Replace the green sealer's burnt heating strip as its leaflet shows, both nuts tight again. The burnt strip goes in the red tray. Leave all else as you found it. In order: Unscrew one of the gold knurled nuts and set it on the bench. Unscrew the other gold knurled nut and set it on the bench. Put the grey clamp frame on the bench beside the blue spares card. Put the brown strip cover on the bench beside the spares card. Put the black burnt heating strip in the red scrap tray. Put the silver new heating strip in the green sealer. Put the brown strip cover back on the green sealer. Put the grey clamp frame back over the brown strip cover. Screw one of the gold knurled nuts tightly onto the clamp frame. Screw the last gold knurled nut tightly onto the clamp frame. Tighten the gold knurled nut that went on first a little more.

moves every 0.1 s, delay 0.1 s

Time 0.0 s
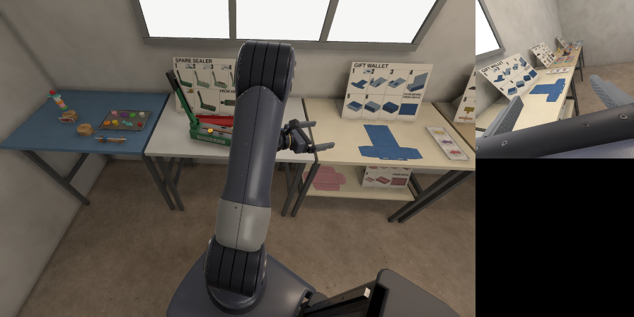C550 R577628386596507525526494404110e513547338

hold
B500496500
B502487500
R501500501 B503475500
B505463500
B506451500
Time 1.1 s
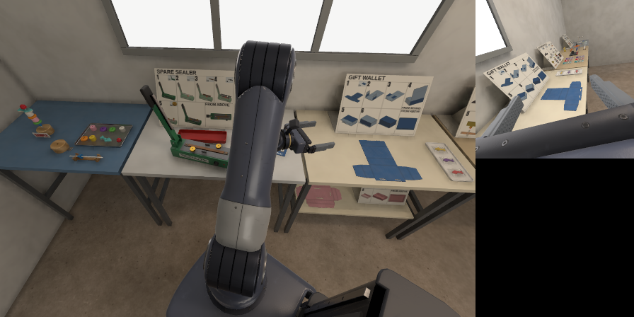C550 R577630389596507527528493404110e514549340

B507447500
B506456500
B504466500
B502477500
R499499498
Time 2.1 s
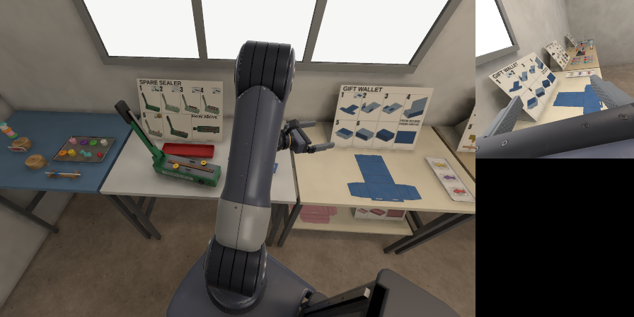C550 R575629387596507526526493404110e512548338

hold
R493503499508503504460
R484508500518506510460
R473514501529511516460
R466518500537516520460
R459522500543520522460
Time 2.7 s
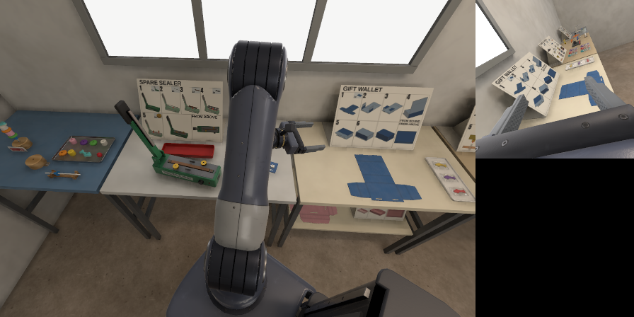C550 R566633387597517518512529405085e504548339

R457522501543521522461
R455522502544524521500
R455522502543527520500
R453523503543529520500
R452523503542531519500
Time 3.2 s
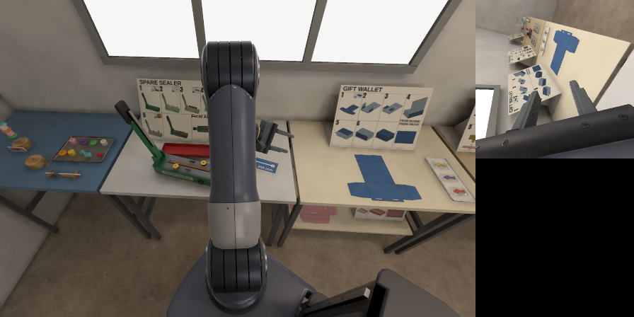C550 R545644387590543503463580453045e496548340

R451523503540533519500
R450522504537535519500
R449521505535537518500
R448521505534539518500
R447520505531542518500
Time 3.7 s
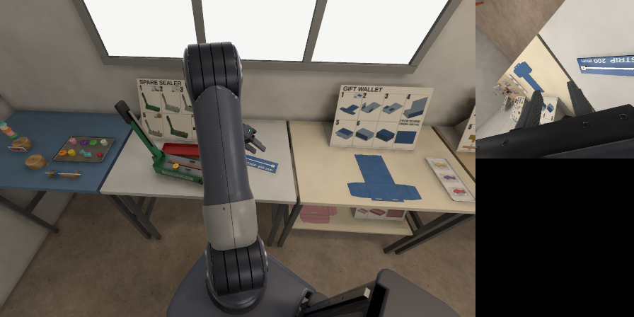C550 R515657390566575495439557555042e487549340

R447518505528543518500
R446518506525545518500
R444517506523547519500
R445516507520548519500
R445515507516548518500
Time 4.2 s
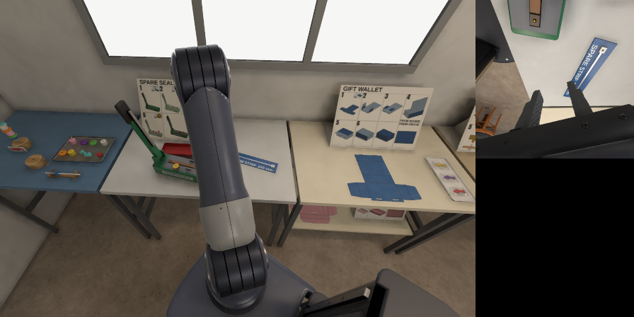C550 R485667393532595495500505600042e482551340

R449513506512545518500
R455510505509539516500
R467507504505530512500
R478504503503520509500
R490502501501510505500
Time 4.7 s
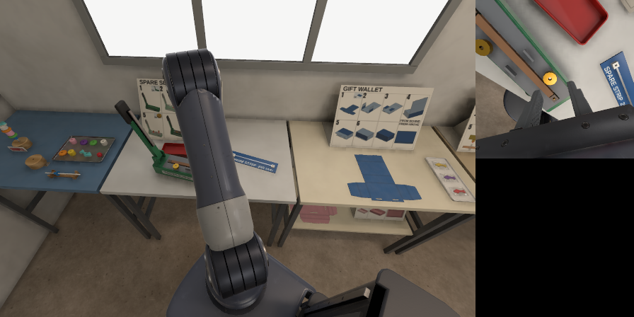C550 R462673395505600499563498578042e479553342

R497500499
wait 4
R501499499
hold
hold
hold
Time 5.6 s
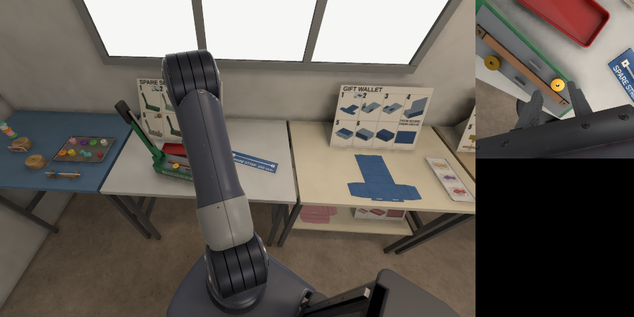C550 R460673396500600500569500572042e479553342

R503506499501501501494
R506513498
R505517498500501500500
R503517498
R502513499
R501508499
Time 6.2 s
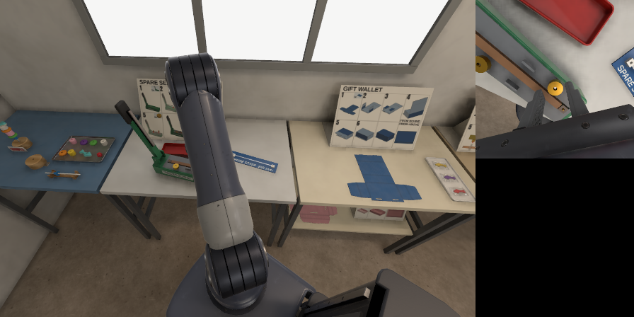C550 R462681395500600500570500571036e478557345

R500504499
R500501499
hold
hold
R501499499500500500478
hold
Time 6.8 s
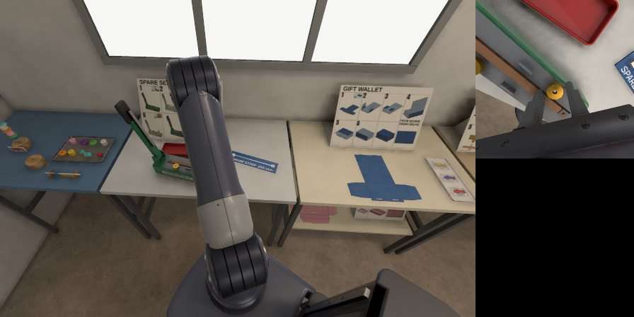C550 R462683395500600500570500571031e478557346

hold
hold
R500499500500487501500
R500499500500463501500
R500499500500447500500
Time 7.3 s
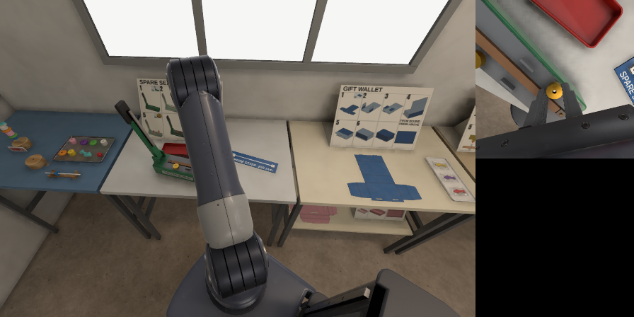C550 R462683395499600500559500581025e479557346

R500500499500442500500
R499500499500441500500
R499500499500441500500
R499500498500440500500
R499500498500441501500
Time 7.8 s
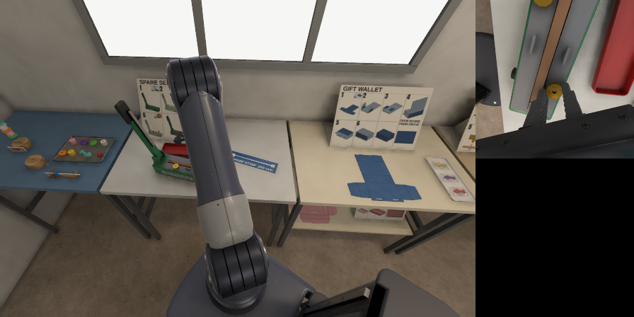C550 R462682395500600500446500584025e478558346

R500500498500440501500
R500500498500441501500
R500500497500440500500
R500500497500441500500
R500500497500440500500
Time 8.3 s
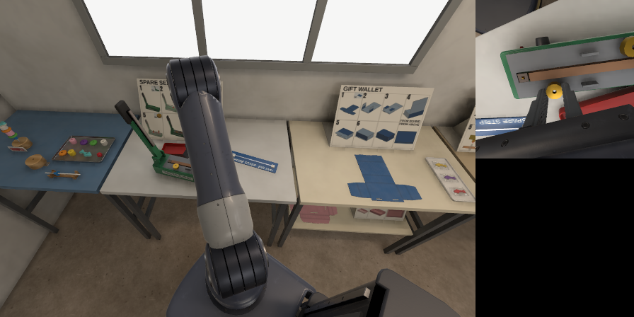C550 R462682395500600500401500489025e478557346

R501500497500441500500
R501500497500441500500
R501500497500441500500
R502500497500441499500
R502500498500441499500
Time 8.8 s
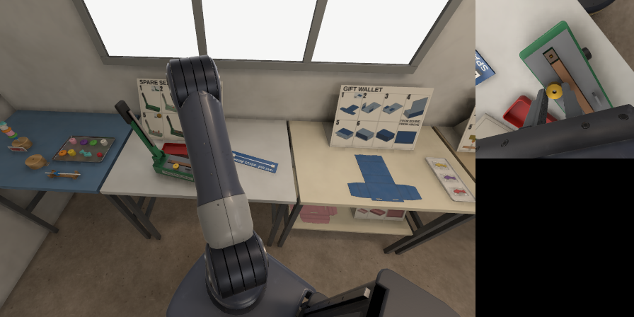C550 R461682395499600500466500406025e479557346

R502500498500441499500
R502500498500440499500
R502500499501441499500
R502500499501440500500
R502500499501440500500
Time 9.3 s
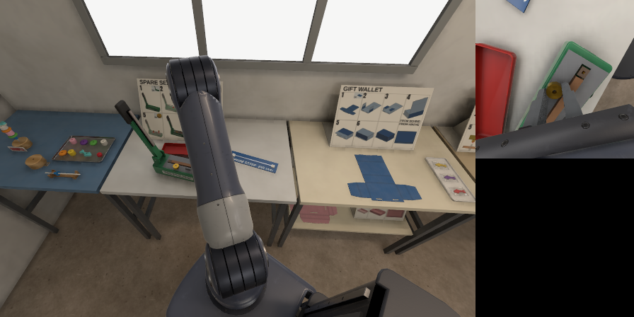C550 R461682395499600500570500428025e478557346

R502500500501442500500
R501500500501453500500
R501500500501478500500
R501500500500494500515
R501500500500500500507
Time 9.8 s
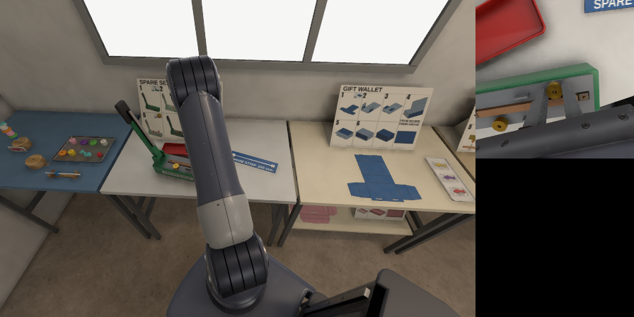C550 R462682395500600500599500484026e478557346

hold
hold
hold
hold
R500500499500524500500
R500500499500549500500
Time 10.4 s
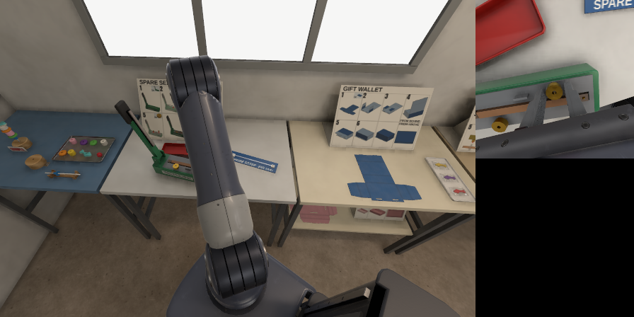C550 R462683395500600500595500470032e478557346

R501499499500558500500
R501499500500558500500
R500499500500560500500
R500500499500560500500
R500500499500558500500
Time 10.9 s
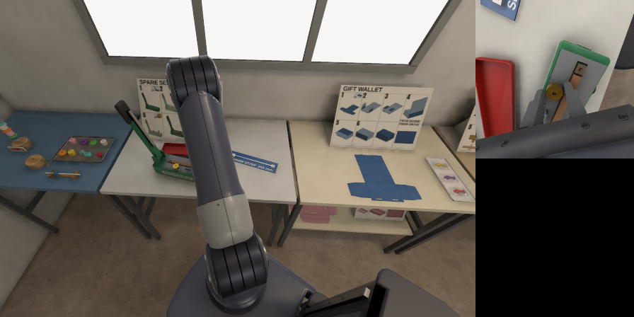C550 R462683395500600500516500401032e478557346

R500499499500559500500
R500499500499559500500
R501499500499559501500
R501500499500559500500
R500500499500560500500
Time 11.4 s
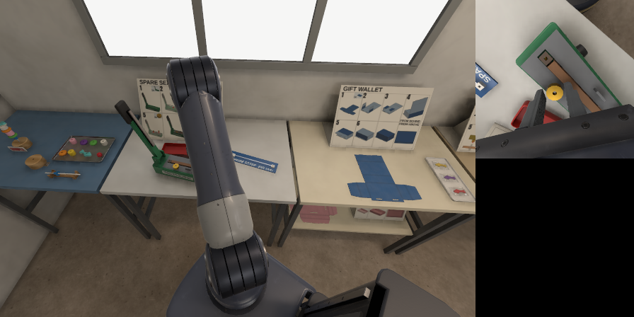C550 R462683395500600499418499443032e478557346

R500499499500558500500
R501499500500558500500
R501499500500560500500
R500500499500559500500
R500500499500558500500
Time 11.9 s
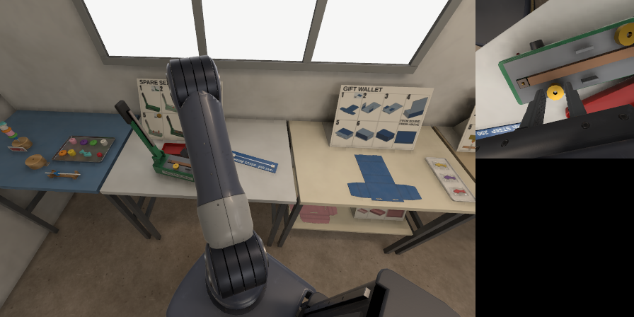C550 R462683395500600500412500547032e478557346

R500499499500559500500
R500499500500560500500
R500499500500559500500
R501500499500559500500
R501500499500558501500
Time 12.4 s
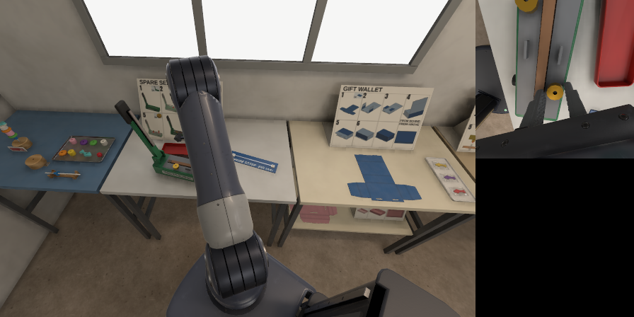C550 R462683395500600500504500600032e478557346

R500499499500558501500
R500499500500555500482
R500499500500534499500
R500500499500513500500
hold
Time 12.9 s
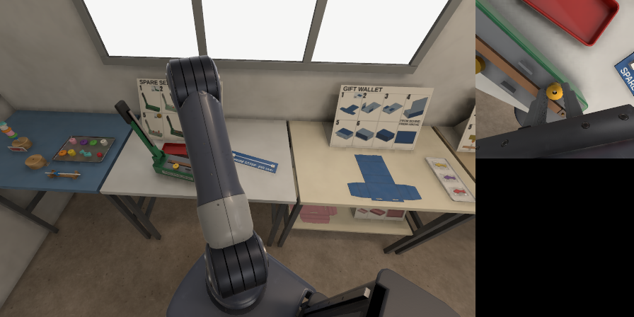C550 R462682395500600500570500571025e478557346

R500500499500496500500
R500500499500475500500
R500500499500453500500
R500500499500443500500
R500500499500440500500
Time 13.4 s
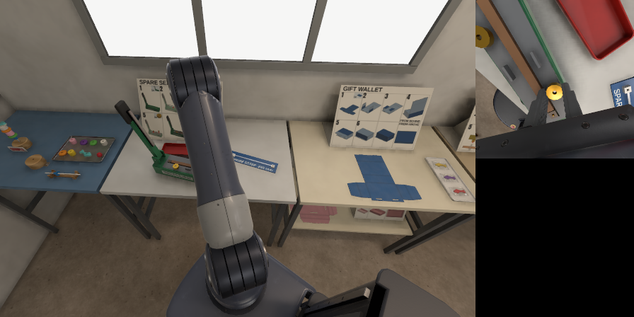C550 R462682395499600500520500598025e478557346

R500500499500441500500
R500500499501440500500
R500500498501441500500
R500500498500440500500
R500500498500440500500
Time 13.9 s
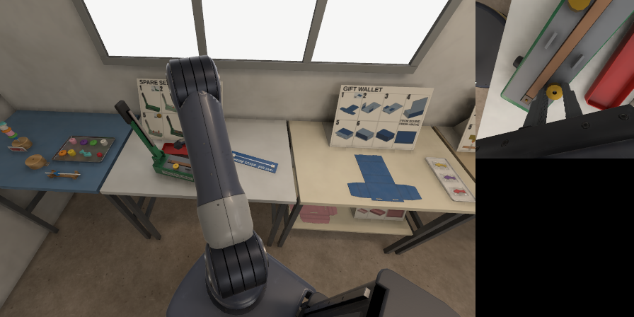C550 R462682395500600500421500561025e478557346

R500500498500442500500
R501500498500442500500
R501500498500440500500
R501500498500440500500
R501500498500440500500
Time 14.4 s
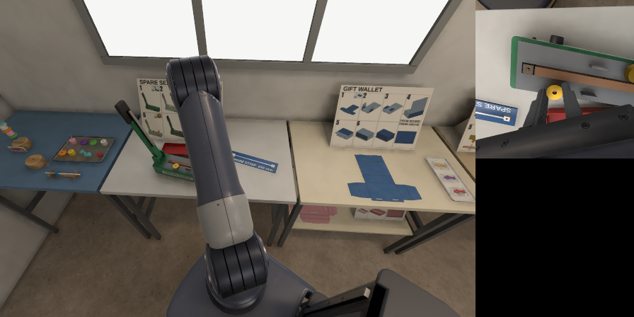C550 R462682395499600500410499456025e479557346

R501500498500441500500
R501500498500441499500
R501500498500442499500
R501500498500440499500
R501500498500440500500
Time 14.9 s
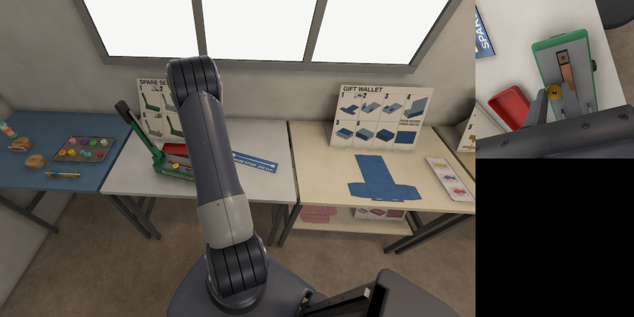C550 R461682395500600500498500400025e478557346

R501500499501440500500
R501500499501442500500
R501500499501442500500
R501500499501441500500
R501500499501444500500
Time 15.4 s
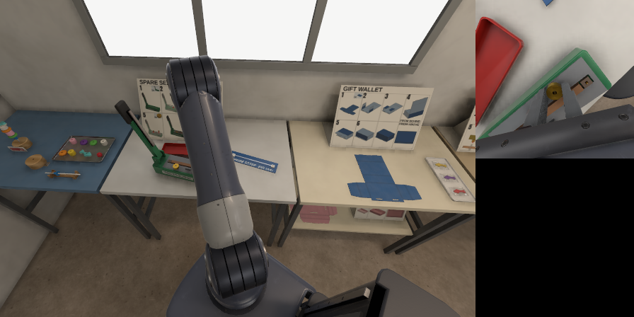C550 R462682395500600500583500444025e478557346

R501500499500465500500
R501500499500487500515
R501500499500498500507
hold
hold
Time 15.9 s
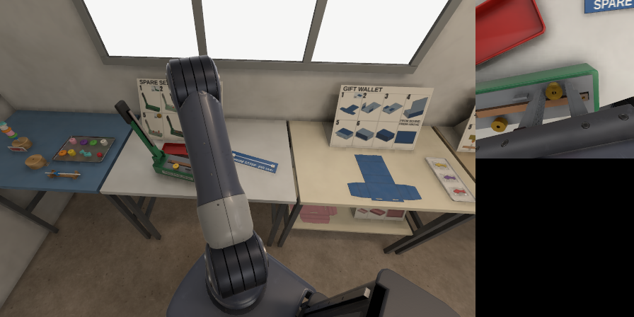C550 R462683395500600500599500484032e478557346

hold
hold
R500500500500525500500
R500500500500549500500
R500499499500558500500
R500499499500559500500
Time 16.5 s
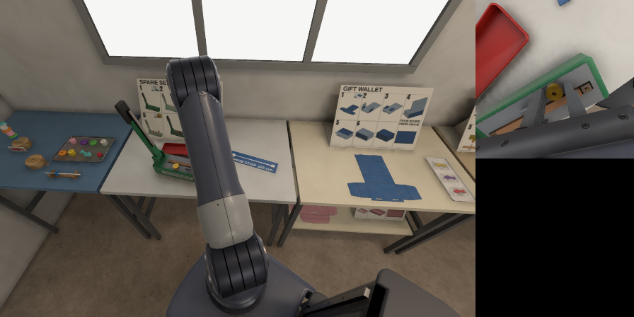C550 R462683395500600500574500433032e478557346

R500499499500560500500
R501500499500560500500
R501499499500559500500
R500499500500559500500
R500499500500559500500
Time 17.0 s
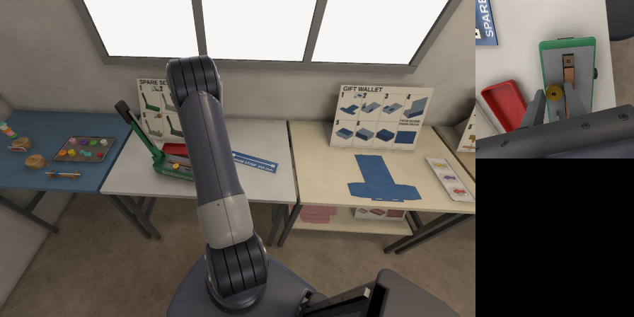C550 R462682395500600500472500404032e478557346

R500500499500558501500
R501500499500560501500
R501499500499560500500
R500499500499560500500
R500500499500559500500
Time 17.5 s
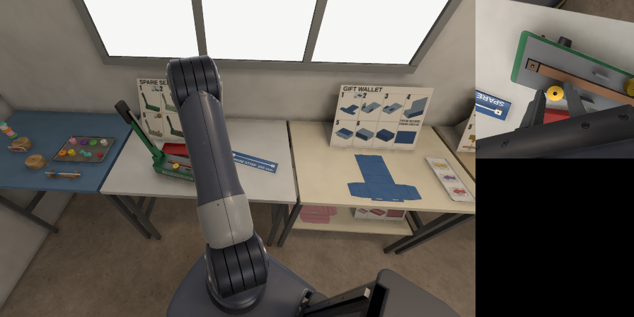C550 R462682395500600499401499483032e478558346

R500500499500558500500
R500499499500558500500
R501499500500558500500
R501499500500559500500
R500500499500559500500
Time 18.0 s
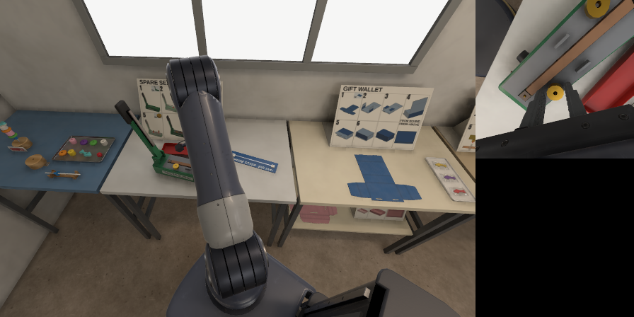C550 R462682395500600500440500580032e479557346

R500500499500559500500
R500499499500560500500
R501499500500560500500
R500499500500558500500
R500500499500556500482
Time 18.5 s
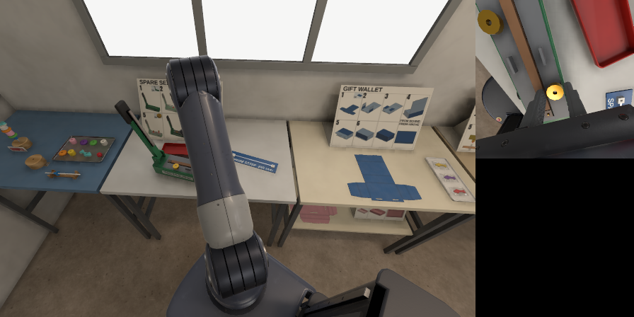C550 R462682395500600500546500589032e478557346

R500500499500534500500
R501499499500512500500
R500499499
R500499499500496500500
R500499499500475500500
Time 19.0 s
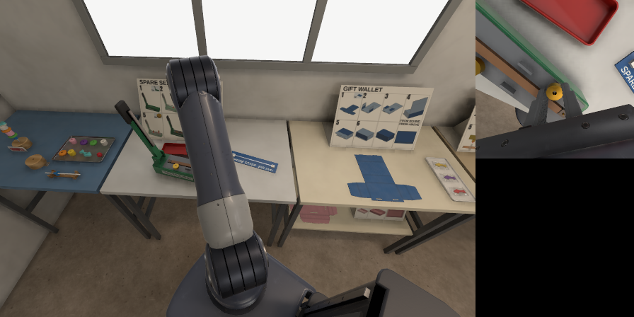C550 R462683395500600500569500573025e478557346

R500499499500453500500
R500499499500443500500
R500499499500442500500
R500499499500440501500
R500499499500441501500
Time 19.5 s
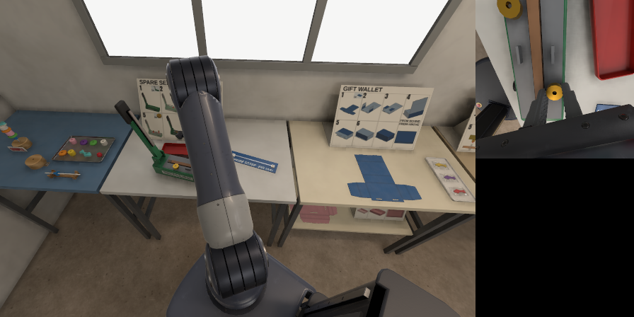C550 R462683395500600500476500597025e478558346

R500499499501440500500
R500499498501441500500
R500499498500441500500
R500499498500441500500
R500499498500441500500
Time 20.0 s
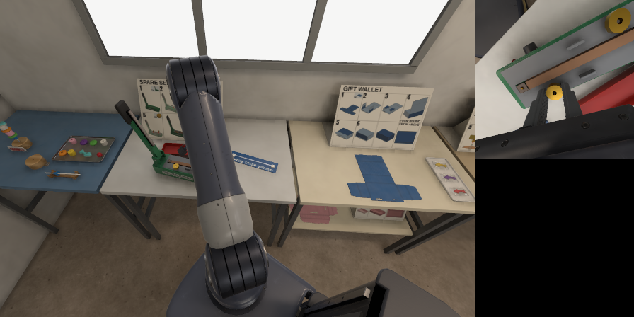C550 R462683395500600500402500522025e478557346

R501499498500441500500
R501500498500442500500
R501500498500441500500
R501500498500440500500
R501500498500439500500
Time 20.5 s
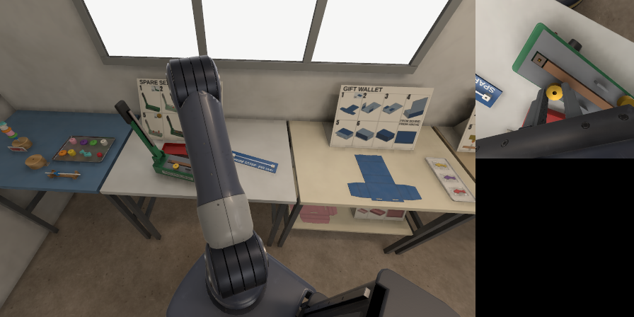C550 R462682395499600500437500422025e478557346

R501500498500441499500
R501500498500442499500
R501500498500441500500
R501500499500441500500
R501500499500442500500
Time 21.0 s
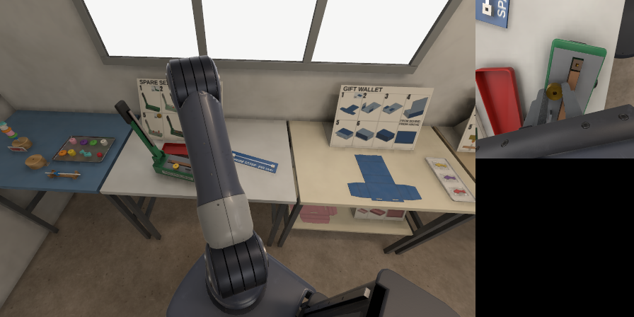C550 R461682395500600500542500409025e478558346

R501500499501441500500
R501500499501440500500
R501500499501445500500
R501500499500466500500
R501500499500487500514
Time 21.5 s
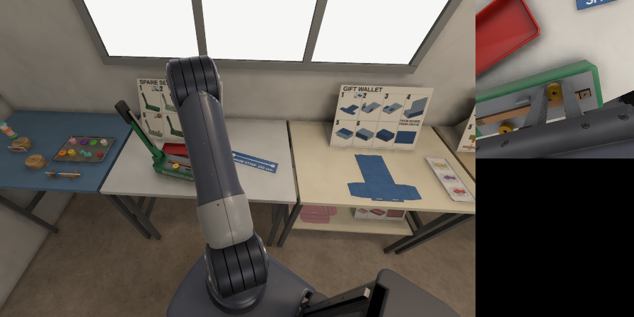C550 R462682395500600500598500482025e478557346

R501500499500498500507
hold
hold
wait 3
R501499500500504500500
R501499500500525500500
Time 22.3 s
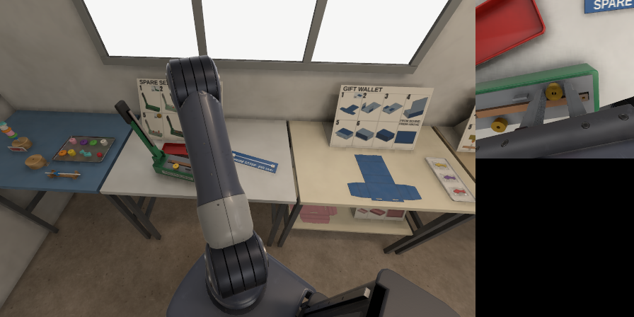C550 R462683395500600500599500483032e478557346

R500500500500547500500
R500500499500557500500
R500499499500558500500
R500499499500559500500
R500499500500559500500
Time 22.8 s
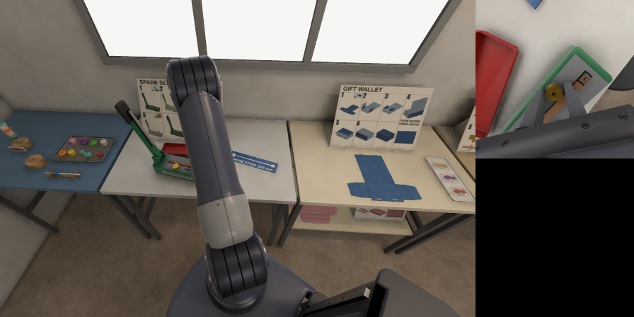C550 R462682395500600500547500412032e478557346

R501500500500558500500
R501500499500560500500
R500499499500560500500
R500499499500559501500
R500499500500558501500
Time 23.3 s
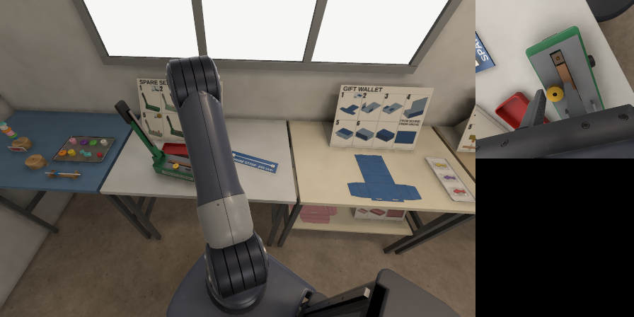C550 R462682395500600500443500418032e478557346

R501499500499560500500
R500500499499559500500
R500500499500559500500
R500499499500559500500
R501499499500560500500
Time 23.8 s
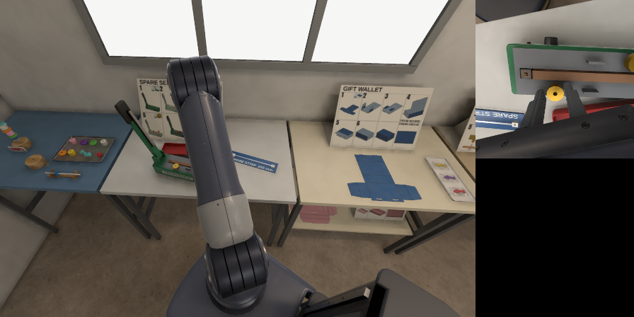C550 R462683395500600500401500515032e478557346

R501500500500559500500
R500500500500558500500
R500499499500559500500
R500499499500558500500
R501499500500560500500
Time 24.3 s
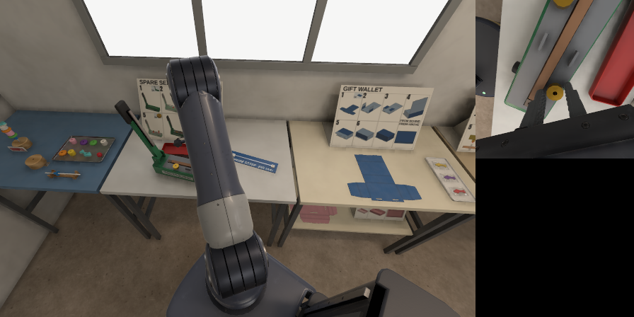C550 R462683395500600500459500591032e478557346

R501500500500559500500
R500500499500558500500
R500499499500554500482
R500499499500534500500
R500499499500512500500
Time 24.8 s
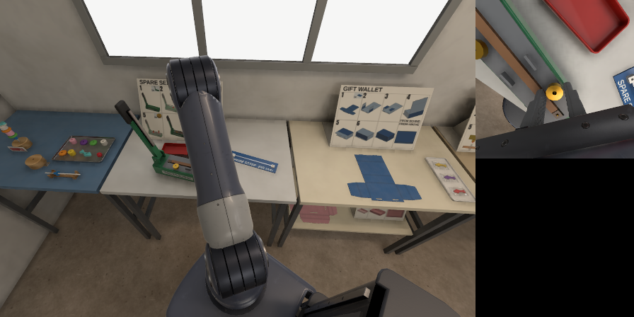C550 R462683395500600500567500574026e478557346

hold
R500499500500496500500
R501499500500476500500
R501499500501453500500
R500499500501443501500
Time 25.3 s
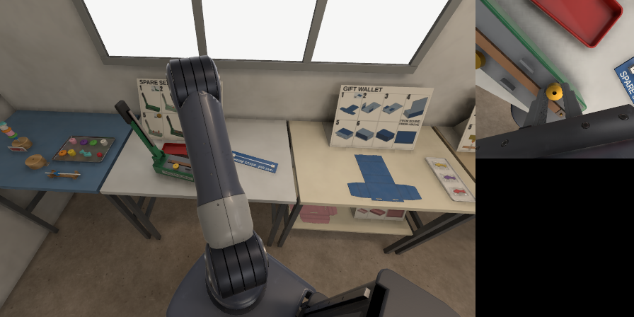C550 R462683395500600500550500586025e478557346

R500499499500441500500
R500499499500442500500
R500499499500442500500
R500499499500441500500
R500499498500441500500
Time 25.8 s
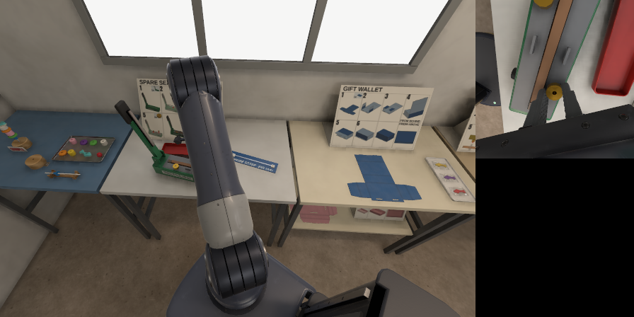C550 R462683395500600500445500584025e478558346

R500500498500441500500
R501500498500442500500
R501500498500441501500
R501500498500440500500
R501500498500441500500
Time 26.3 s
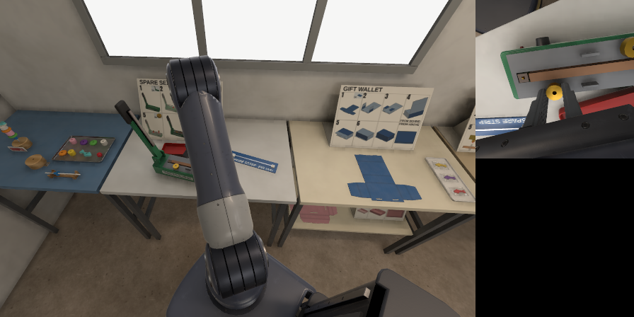C550 R462682395499600500401499488025e478558346

R501500498500441500500
R502500498500441500500
R502500498500441500500
R502500498500441499500
R502500498500442499500
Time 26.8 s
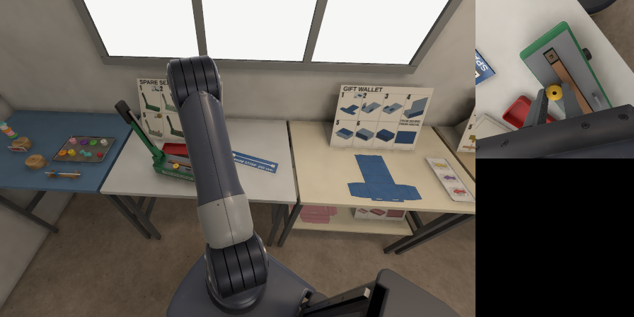C550 R461682395499600500466499406025e479558346

R502500499501441500500
R502500499501441500500
R502500499501440499500
R502500499501440499500
R502500500501442500500
